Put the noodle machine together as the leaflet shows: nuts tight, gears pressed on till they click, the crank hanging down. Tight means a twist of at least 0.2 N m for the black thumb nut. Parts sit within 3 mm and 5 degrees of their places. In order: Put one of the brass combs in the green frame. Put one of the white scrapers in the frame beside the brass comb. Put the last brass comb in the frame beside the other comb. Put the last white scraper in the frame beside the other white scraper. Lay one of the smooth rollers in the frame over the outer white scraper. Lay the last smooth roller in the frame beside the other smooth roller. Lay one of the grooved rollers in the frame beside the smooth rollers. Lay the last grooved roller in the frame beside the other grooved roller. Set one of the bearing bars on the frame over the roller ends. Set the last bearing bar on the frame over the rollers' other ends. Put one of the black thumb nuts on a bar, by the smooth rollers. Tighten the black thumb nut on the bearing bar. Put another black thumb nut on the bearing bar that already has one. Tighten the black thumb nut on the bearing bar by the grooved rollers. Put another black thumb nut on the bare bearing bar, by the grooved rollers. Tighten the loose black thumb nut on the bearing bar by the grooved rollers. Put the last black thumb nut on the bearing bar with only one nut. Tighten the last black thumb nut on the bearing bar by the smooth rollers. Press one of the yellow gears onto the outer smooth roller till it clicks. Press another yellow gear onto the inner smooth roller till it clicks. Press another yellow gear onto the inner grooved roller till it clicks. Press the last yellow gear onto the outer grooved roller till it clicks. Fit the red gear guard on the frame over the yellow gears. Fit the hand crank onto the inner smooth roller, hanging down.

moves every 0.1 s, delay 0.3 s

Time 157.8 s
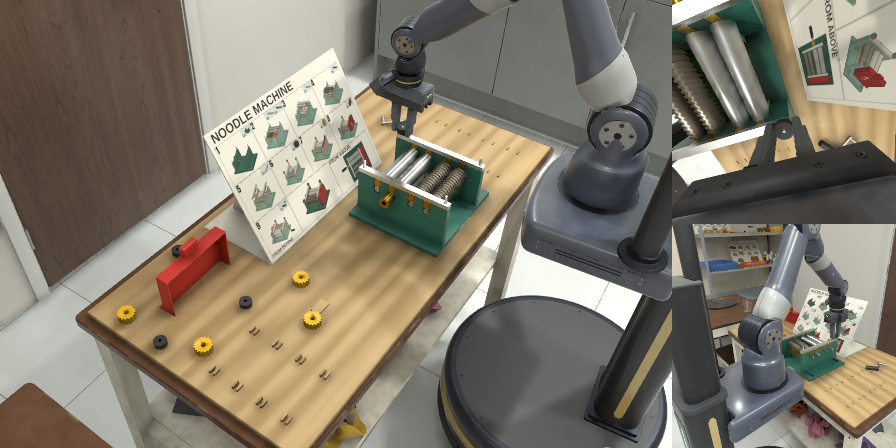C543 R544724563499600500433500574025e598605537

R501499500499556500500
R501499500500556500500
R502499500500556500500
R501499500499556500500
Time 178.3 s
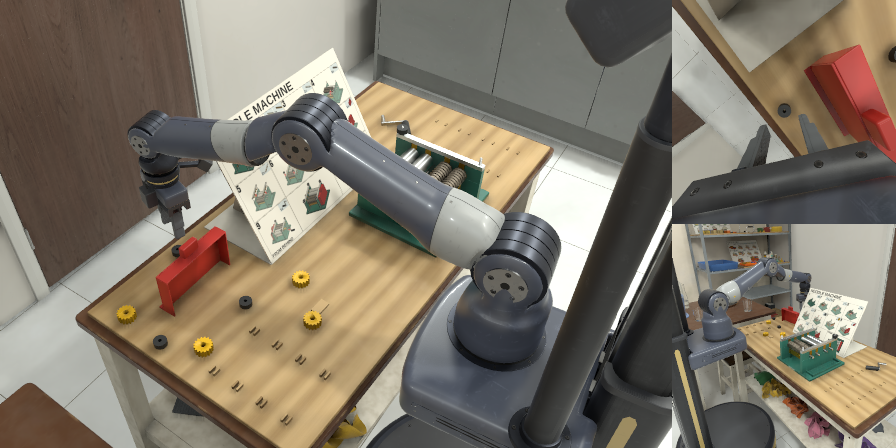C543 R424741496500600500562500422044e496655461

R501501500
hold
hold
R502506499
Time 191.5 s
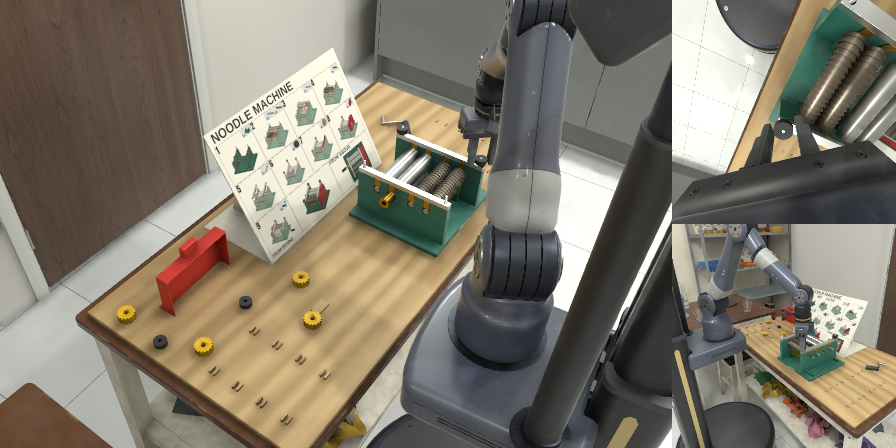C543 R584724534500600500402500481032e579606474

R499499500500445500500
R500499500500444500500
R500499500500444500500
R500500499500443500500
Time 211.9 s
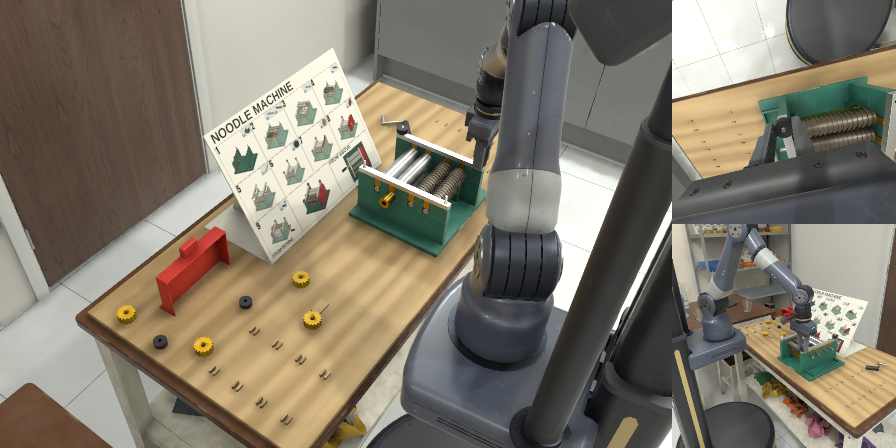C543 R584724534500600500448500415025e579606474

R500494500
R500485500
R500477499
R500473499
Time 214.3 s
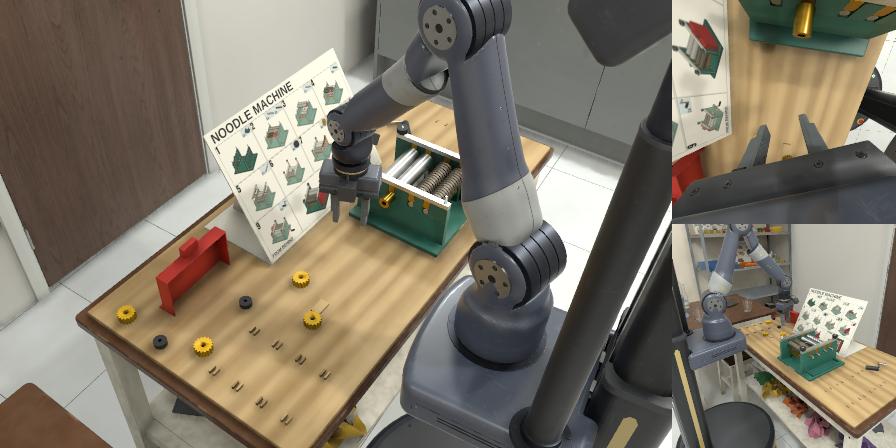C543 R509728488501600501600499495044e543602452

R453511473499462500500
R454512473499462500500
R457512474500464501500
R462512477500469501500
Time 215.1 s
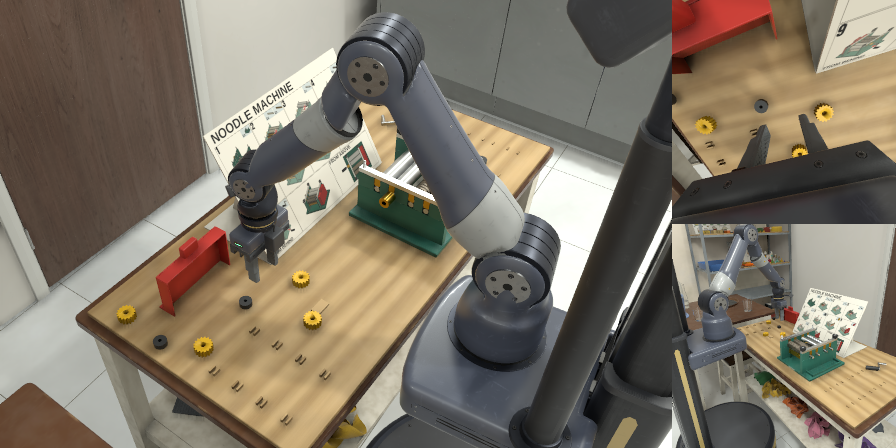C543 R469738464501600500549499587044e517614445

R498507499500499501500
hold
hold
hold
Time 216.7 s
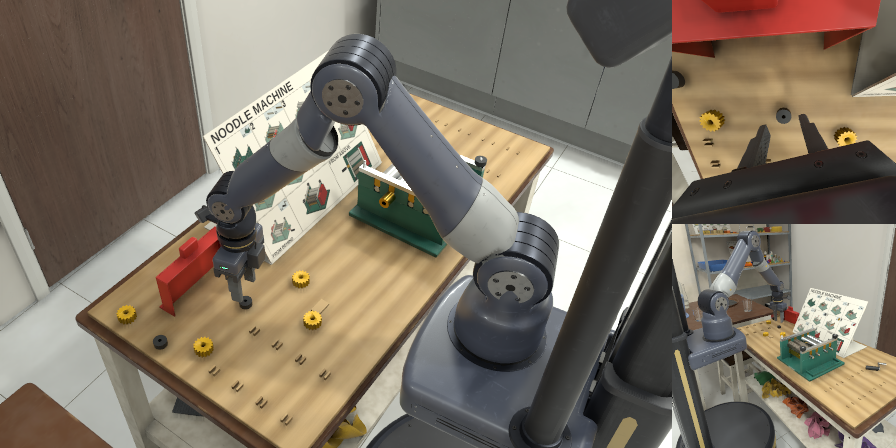C543 R464745461500600500535500594044e512619445

R501518499
R501512500
hold
hold
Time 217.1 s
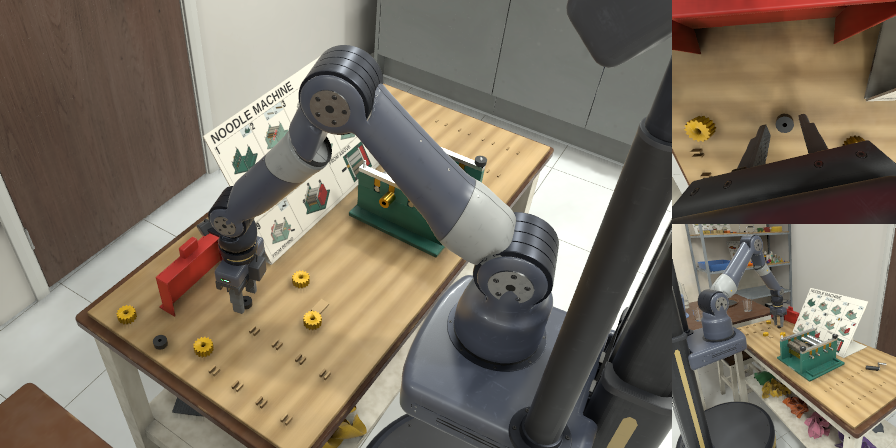C543 R464754461500600500535500594044e508624446

R501499500500500500460
R501500500499500500460
R501500500499500500462
R501499500500500500500
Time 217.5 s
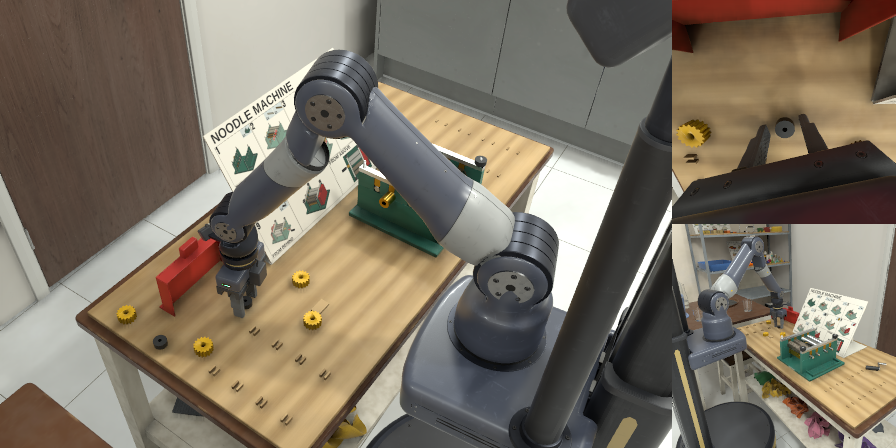C543 R464755461500600500535500594039e507625446

hold
hold
R501498500
R501493500
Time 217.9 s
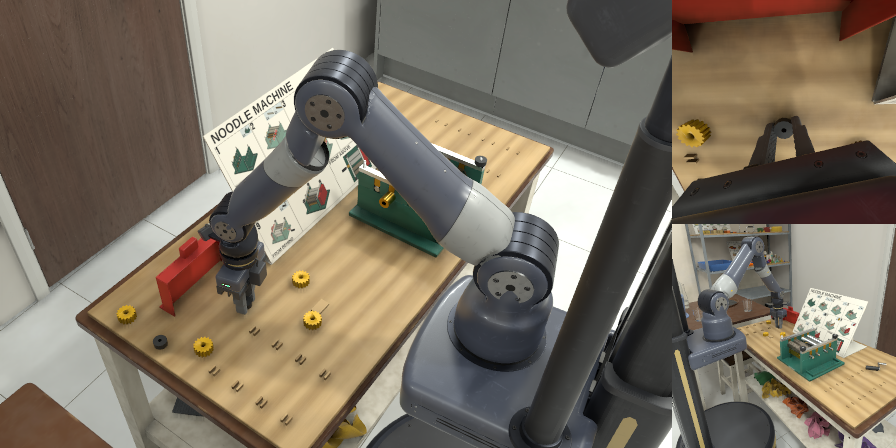C543 R464756461500600500535500594024e507625446

R501488500
R501486500
R501488500
R501493500
hold
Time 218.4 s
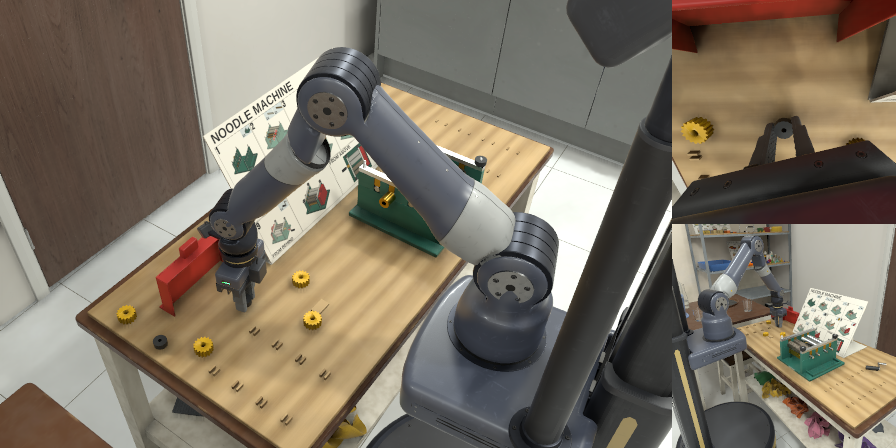C543 R464752461500600500535500594024e509623446

hold
hold
R508496504
R518493509
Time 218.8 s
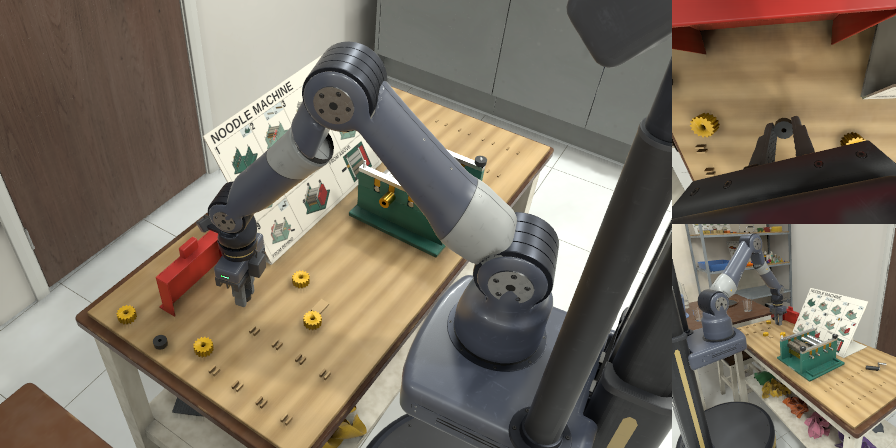C543 R464750461500600500535500594024e510622445

R529489513
R538484516
R546480519
R550479521
R552480523
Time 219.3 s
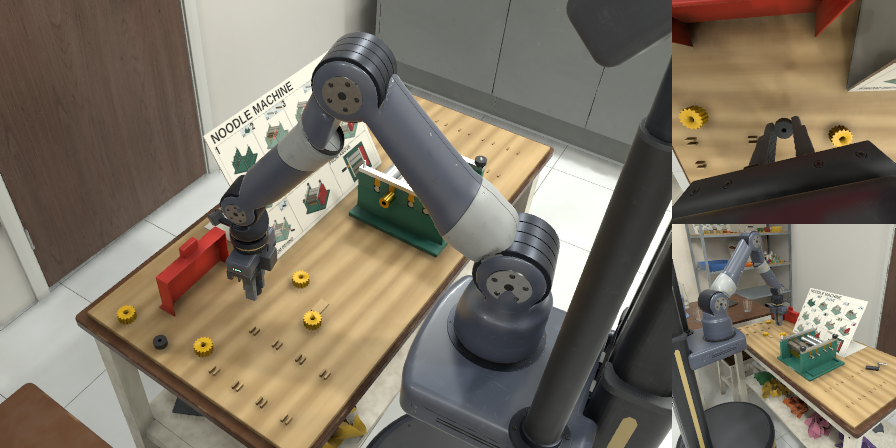C543 R473746465500600500535500594024e517615448

R552480523
R552480523
R552479523
R552479523
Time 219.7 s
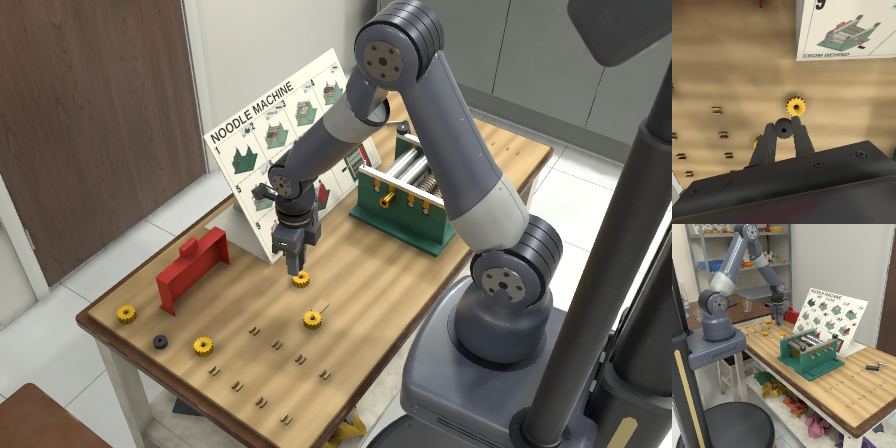C543 R494738474499600499535501594024e534605451

R551480523
R552481524
R553481524
R552481524
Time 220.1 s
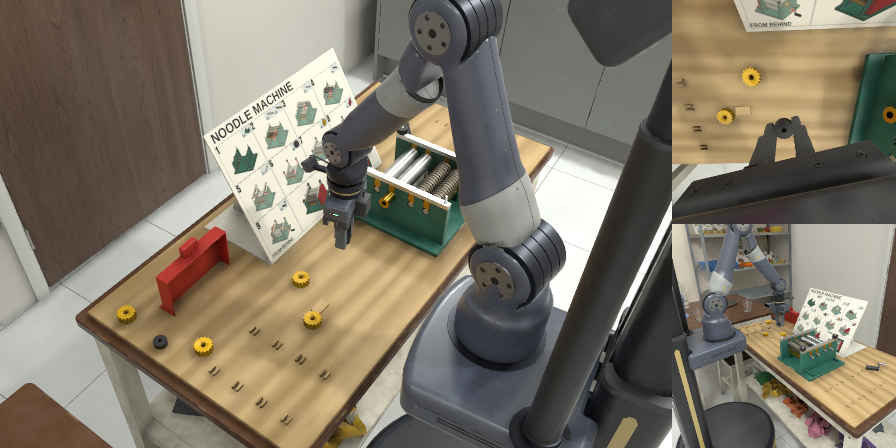C543 R517729483499600499535501594024e551598451

R550482523
R546484521
R541485519
R535489516
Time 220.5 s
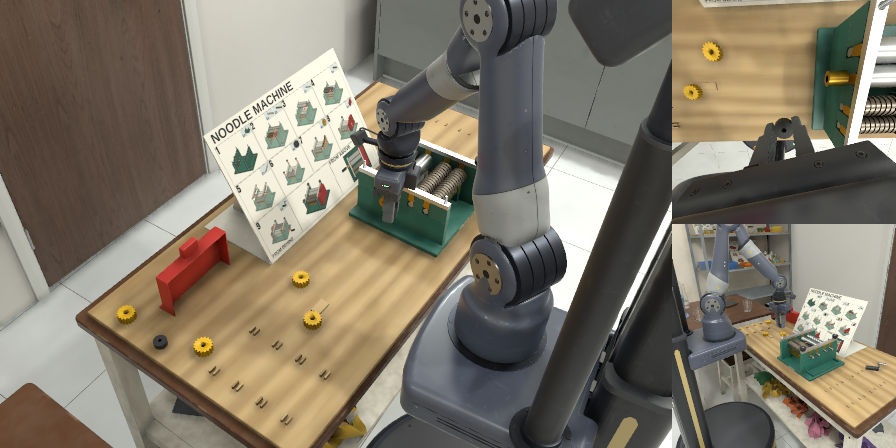C543 R539721493499600499535501594024e564595447

R530493514
R524499511
R518503509
R510506505
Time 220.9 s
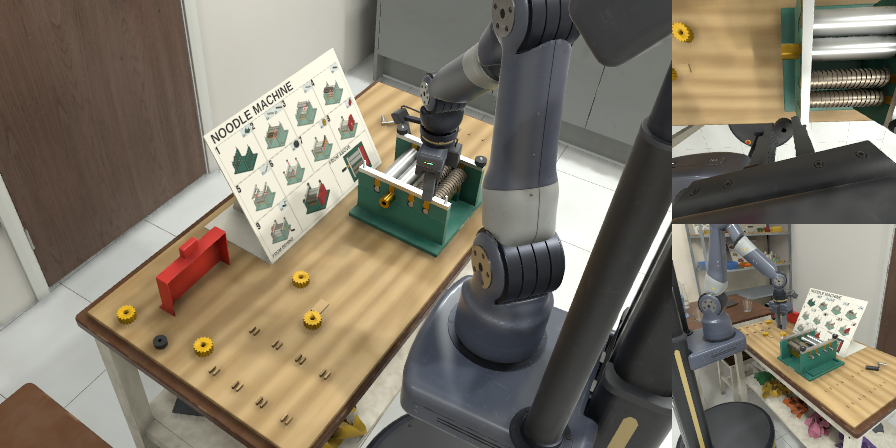C543 R556715501499600500535501594024e570594446

R503506501
R500504499
hold
hold
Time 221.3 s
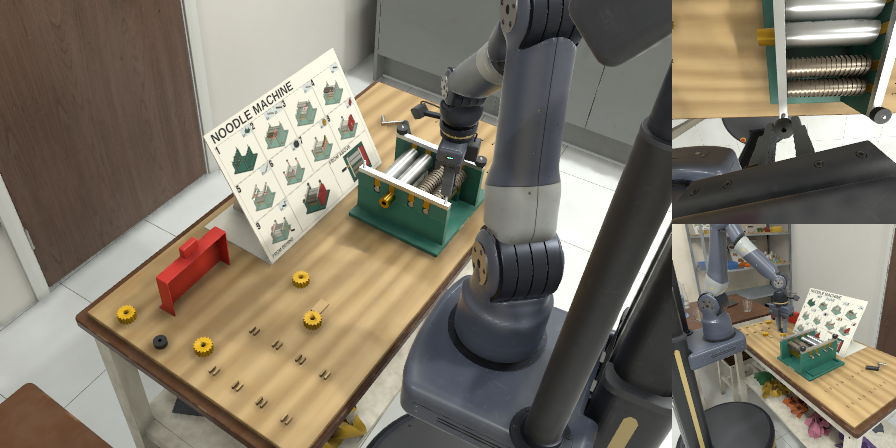C543 R563717503500600500535500594024e571594449

hold
hold
hold
R499500500
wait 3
R500502499
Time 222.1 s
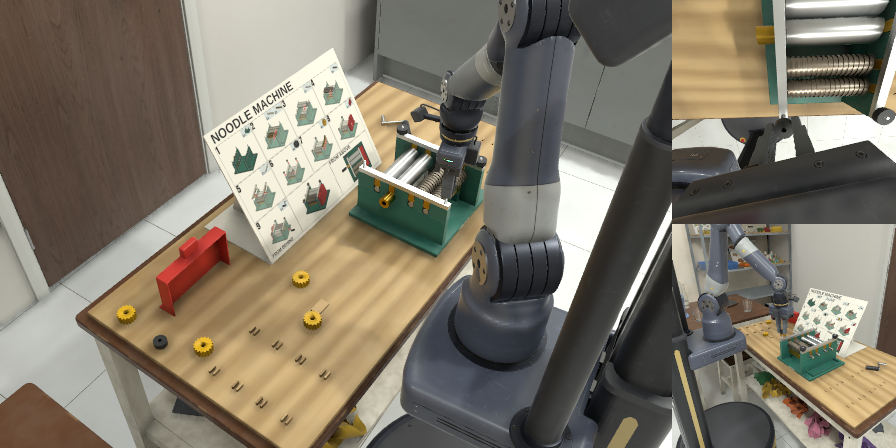C543 R562718503500600500535500594024e571595449

R500504499
R500504499
R500503499
R501503499
R501503500
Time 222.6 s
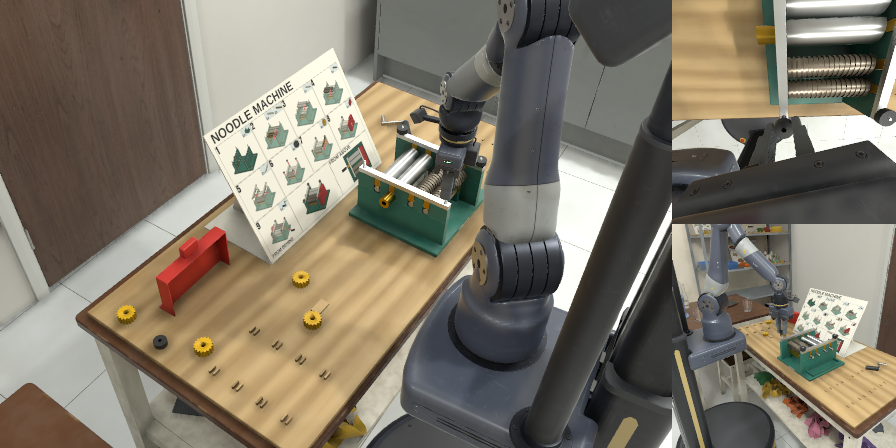C543 R562719503500600500535500594024e571595450

hold
R499501501
R498502501
R498501500
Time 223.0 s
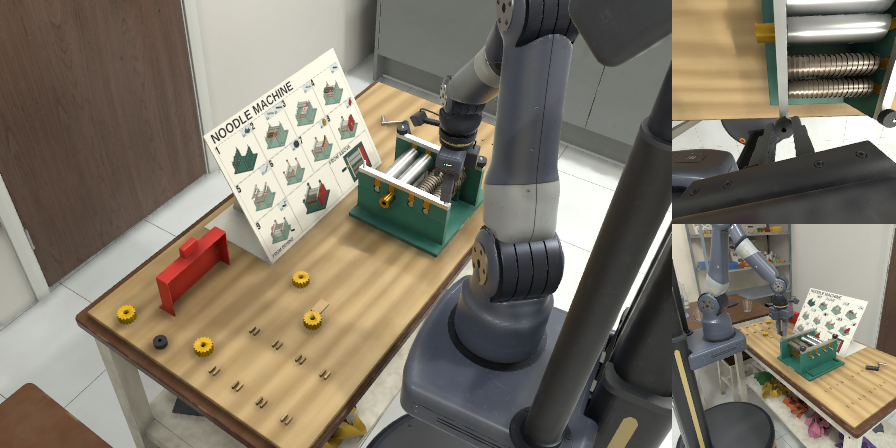C543 R563720503500600500535500594024e571595451

R499500499
hold
R500500499
R501501500
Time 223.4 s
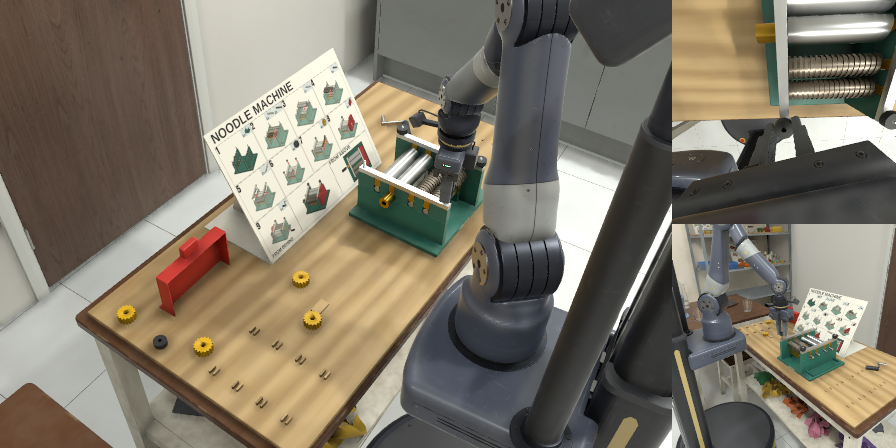C543 R562720503500600500535500594024e570595452

R500502500
hold
hold
R500500500
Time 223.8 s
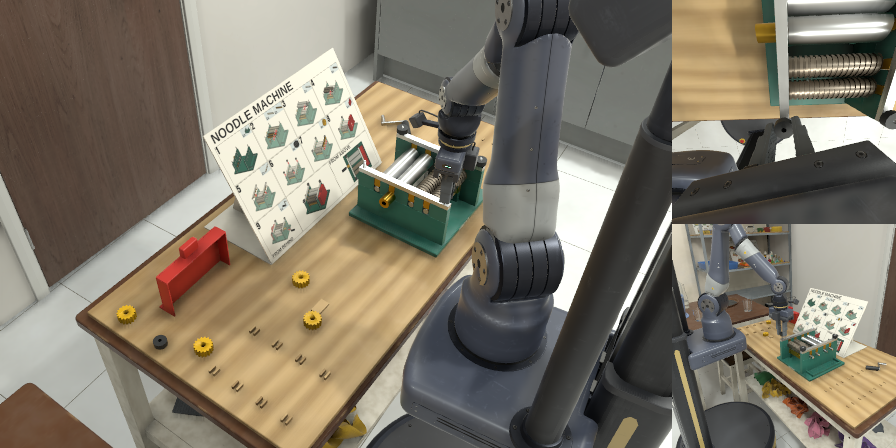C543 R562721503500600500535500594024e570595452

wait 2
R500502500
R500503500
R499504500
R499505499
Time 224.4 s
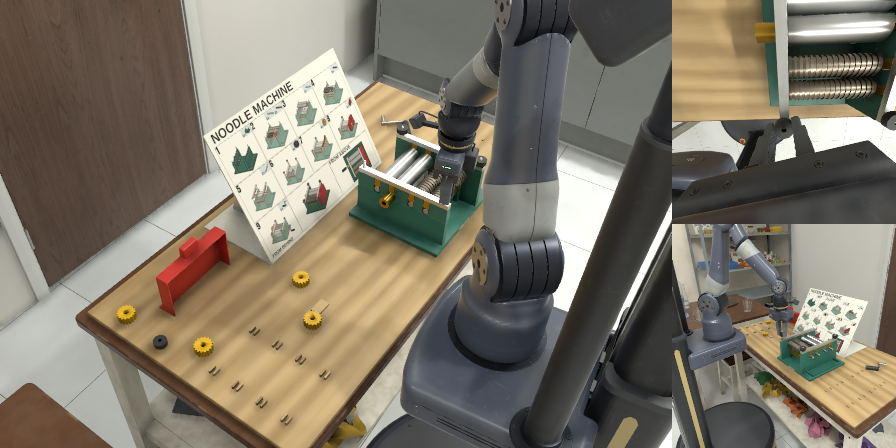C543 R562721503500600500535500594024e570596453

R499505500
R500504500
hold
R500501500500503500500
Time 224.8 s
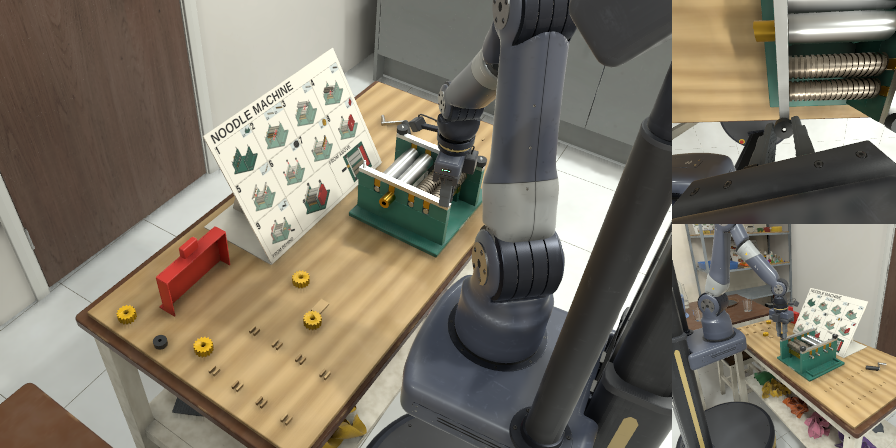C543 R562723503500600500535500594024e570596454

R499501499500516500500
R499501499500531500500
R499501499500543500500
R499501499500551500500
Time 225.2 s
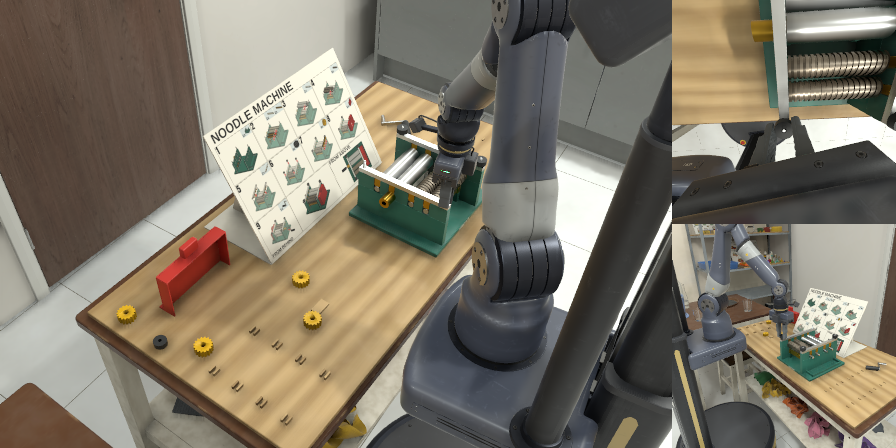C543 R562724503500600500544500590024e570596454

R499501499500553500500
R499501499500553500500
R499501499500554500500
R499501499500554500500
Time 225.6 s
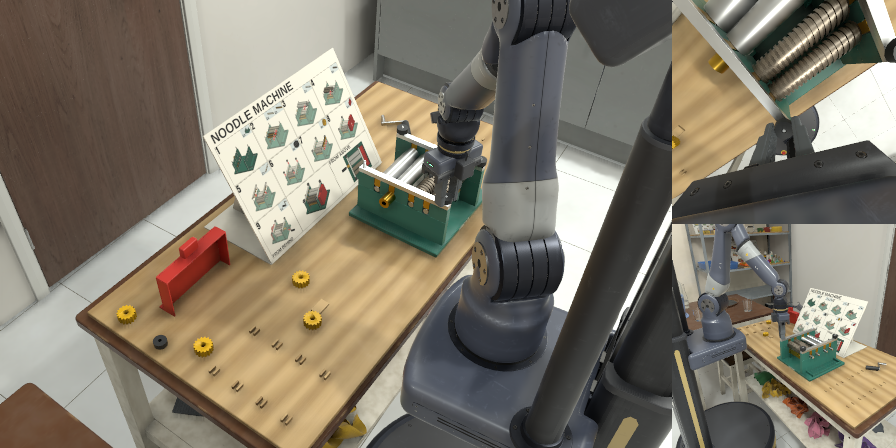C543 R562724503500600500592500540024e570596455

R499501499500554500500
R498501499500555500500
R498501499500554500500
R498501499500553500500
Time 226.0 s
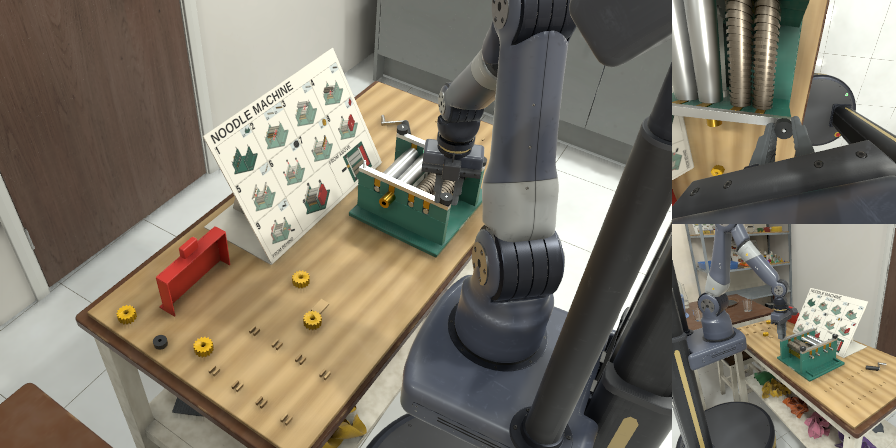C543 R562724503500600500592500462024e570596455

R498501499500555500500
R498501499500555500500
R498501500500554500500
R498501500500554500500
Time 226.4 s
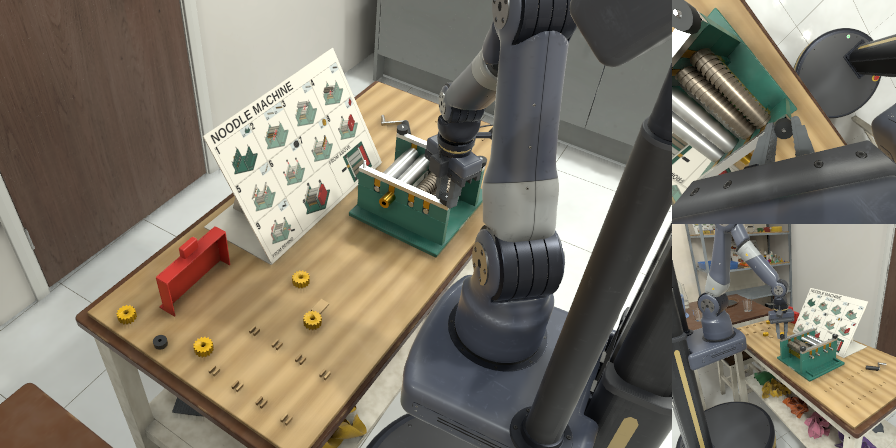C543 R562724503500600500536500407024e570596455

R498501500500553500500
R498501500500553500500
R499501500500550500500
R499501500500545500500
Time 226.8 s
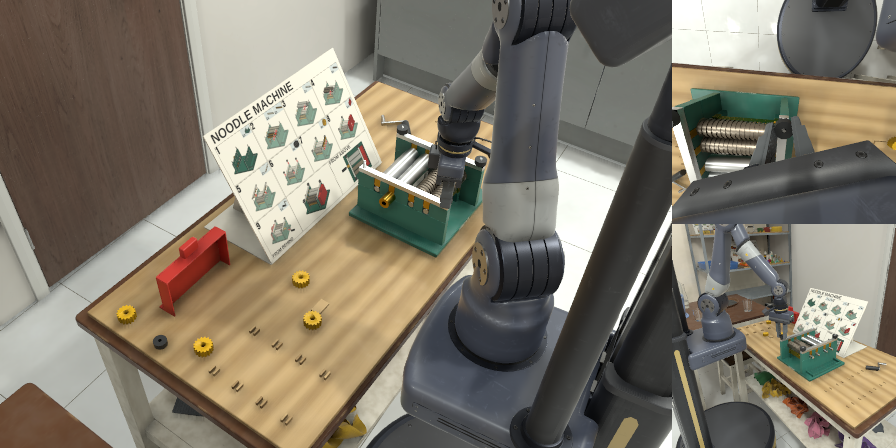C543 R562724503500600500458500409024e570596455

R499501500500535500500
R499501500500524501500
R499501500500513501500
R499501500500505500500
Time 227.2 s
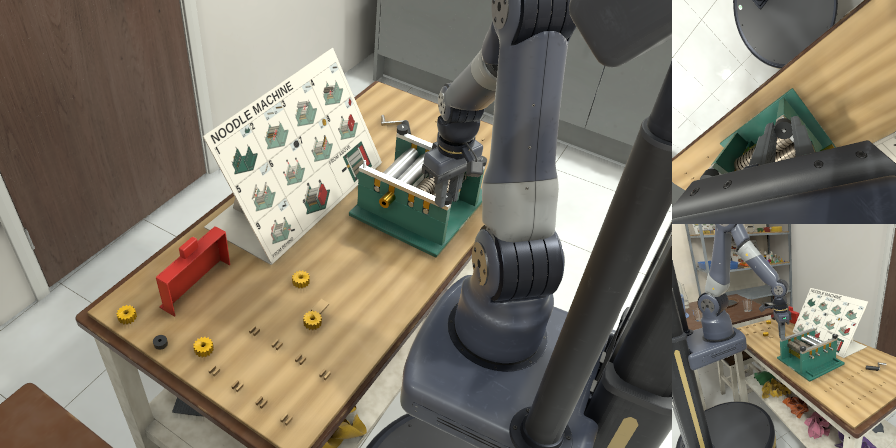C543 R562724503500600500410500457024e570596455

hold
hold
R499501500500500500515
R499501500500500500509
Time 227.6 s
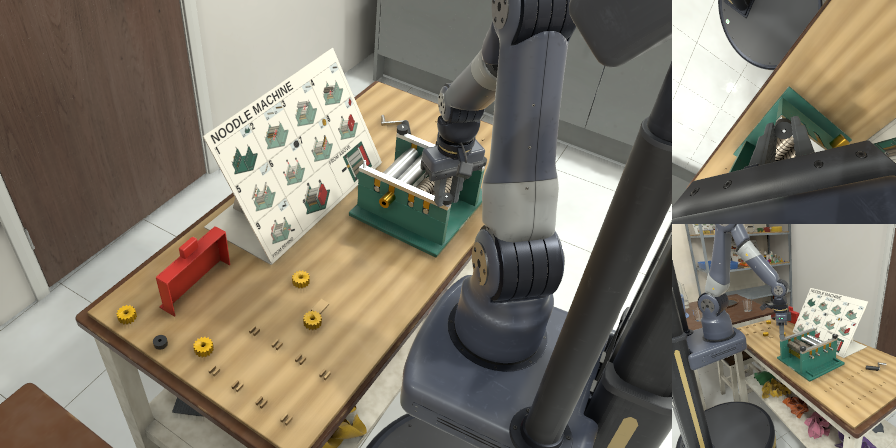C543 R562724503500600500407500464024e570596455

R499501500
hold
R500500500500498500500
R500500500500483500500
R500499500500466500500
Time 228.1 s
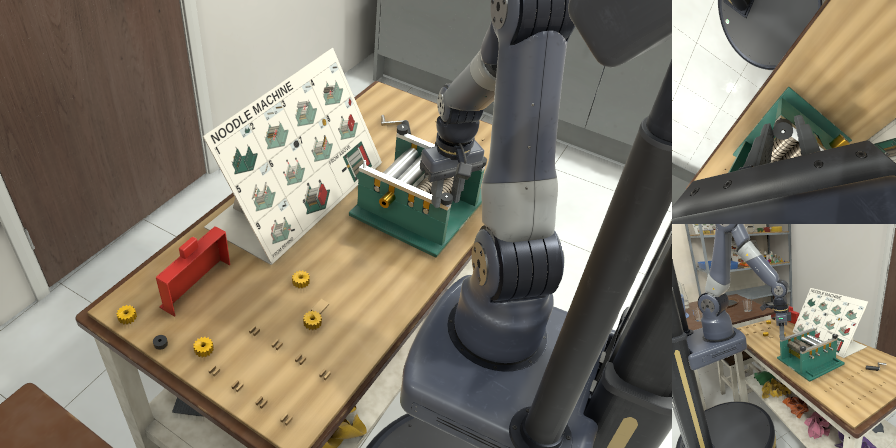C543 R562724503500600500407500464033e570596455

R500499500500454500500
R501499500500448500500
R501500500500445500500
R500500499500444500500
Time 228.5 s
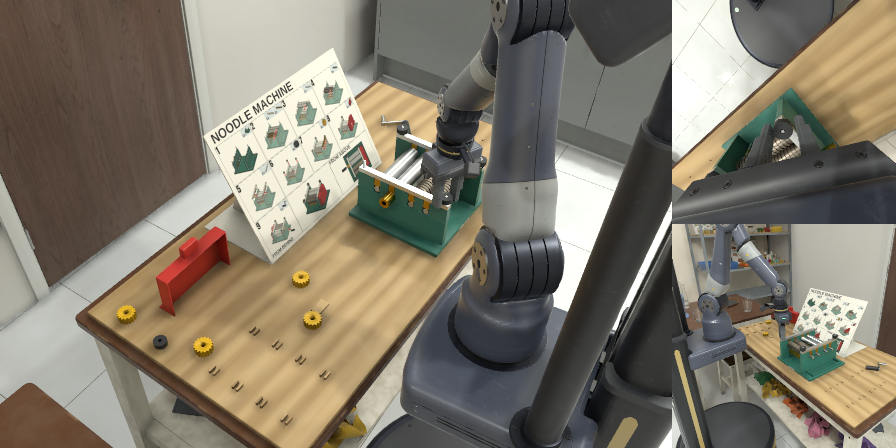C543 R562724503500600500424500434033e570596455

R500500500500444500500
R500499500500444500500
R500499500500444500500
R500500500500444500500
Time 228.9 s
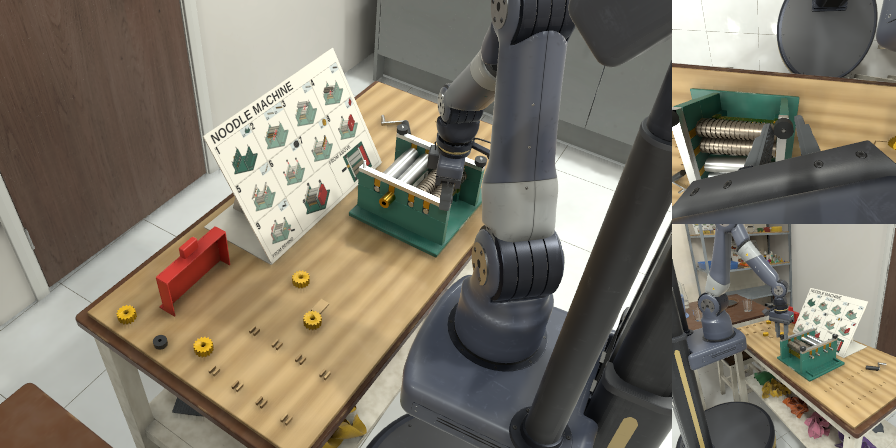C543 R562724503500600500498500400033e570596455

R500500500500445500500
R500500500499444500500
R500500500499444500500
R500500500500444500500
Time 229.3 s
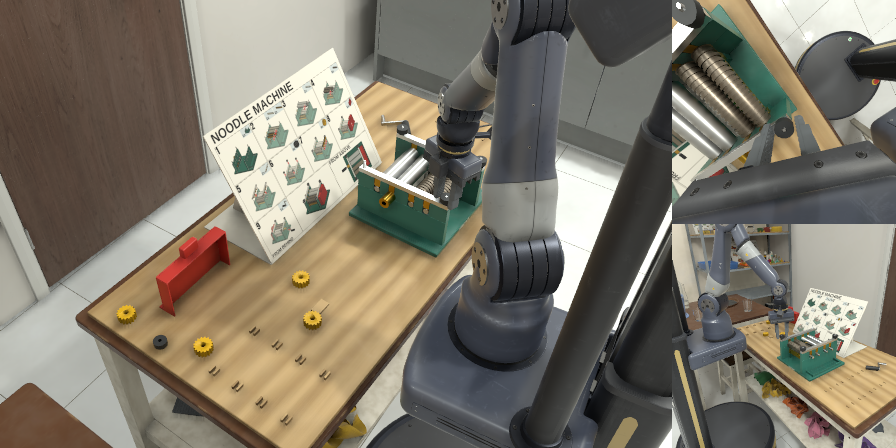C543 R562724503500600500573500432033e570596455

R500500500500444500500
R500500500500443500500
R500500500500443500500
R500500500500444500500
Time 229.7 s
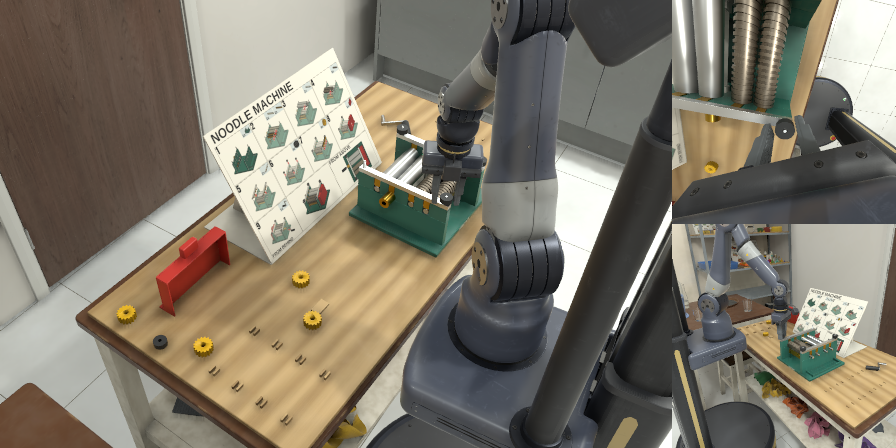C543 R562724503500600500600500510033e570596455

R500500500500444500500
R500500500500444500500
R500499500500444500500
R500499500500444500500
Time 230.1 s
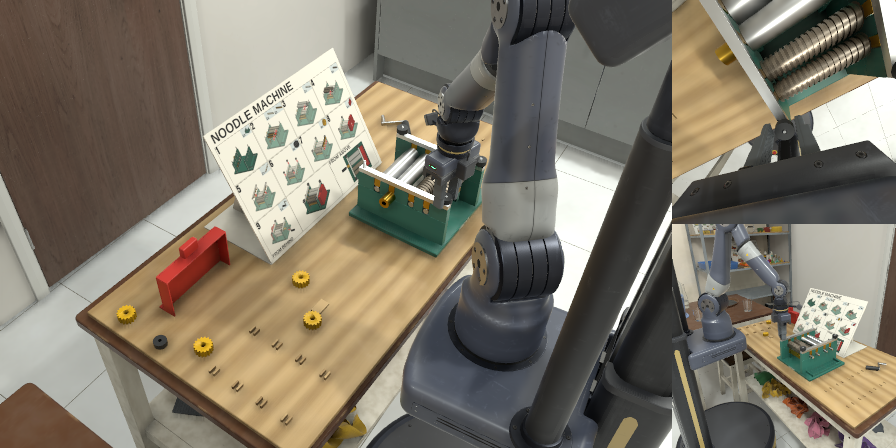C543 R562724503500600500558500582033e570596455

R500500499500444500500
R500500499500444500500
R500500500500448500500
R500500500500453500500
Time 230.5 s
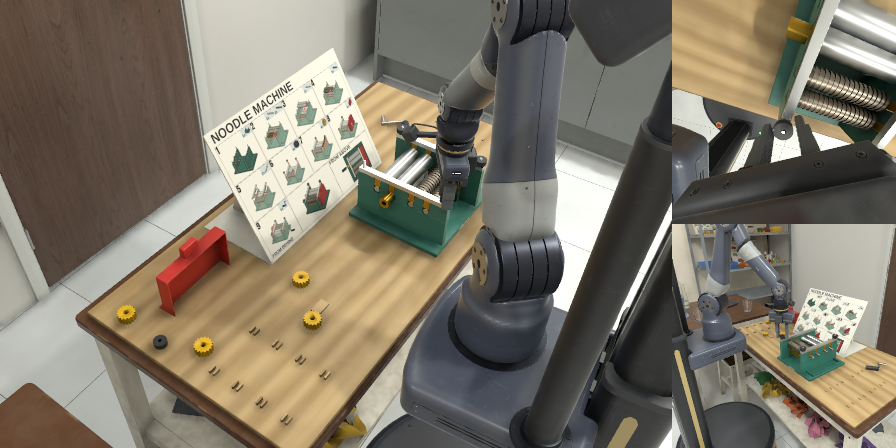C543 R562724503500600500477500597033e570596455

R501500499500463500500
R501499499500474500468
R500499500500487500500
R500500500500496500500
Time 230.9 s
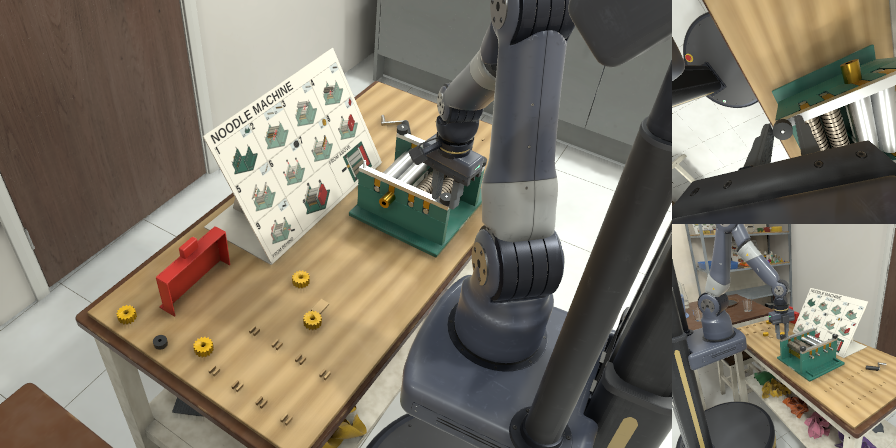C543 R562724503500600500417500556033e570596455

hold
R499500500501503501500
R499500500501518501500
R499500500500534500500
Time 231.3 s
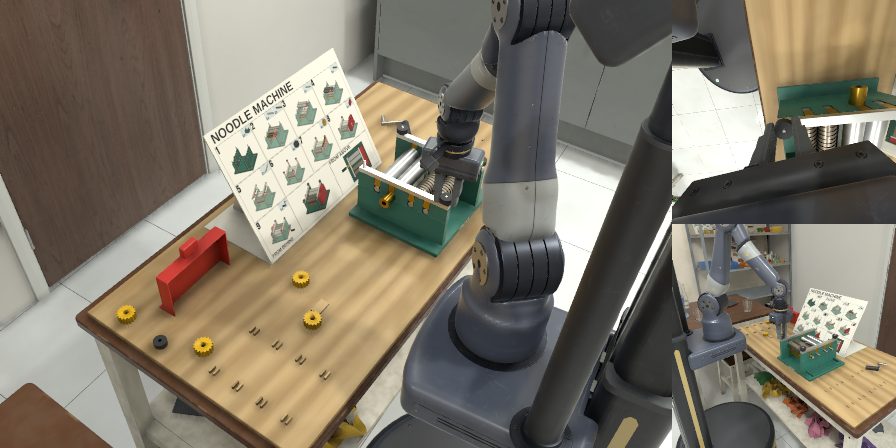C543 R562724503500600500409501540024e570596455

R499500500500546500500
R500500500500553500500
R500500500500556500500
R500500500500556500500
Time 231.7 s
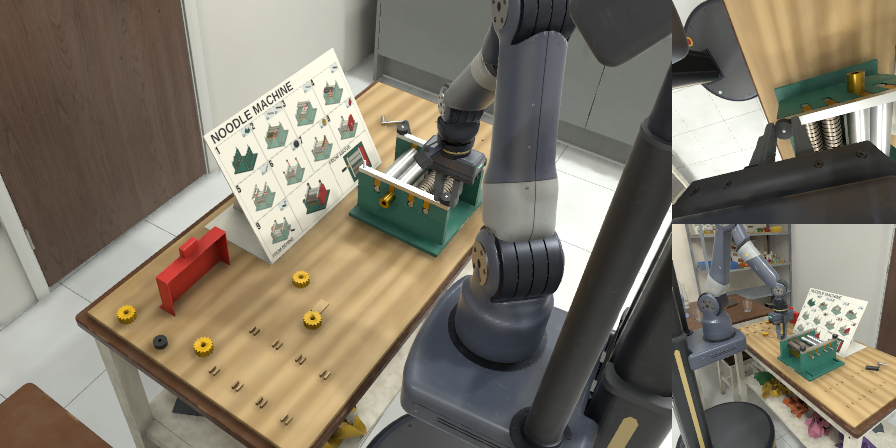C543 R562724503500600500428500569024e570596455

R500500500500556500500
R500500501500557500500
R500500500500556500500
R500500500500556500500
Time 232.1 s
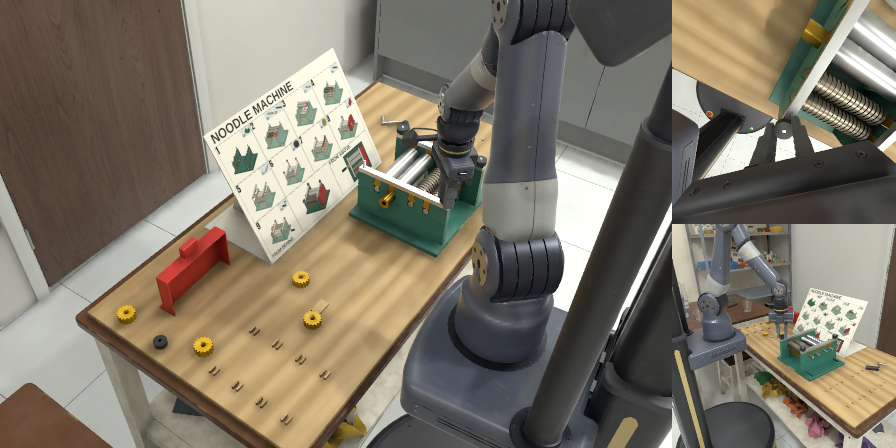C543 R562724503500600500503500600024e570596455

R500500500500556500500
R499500500500556500500
R499500500500556500500
R499500500500557500500
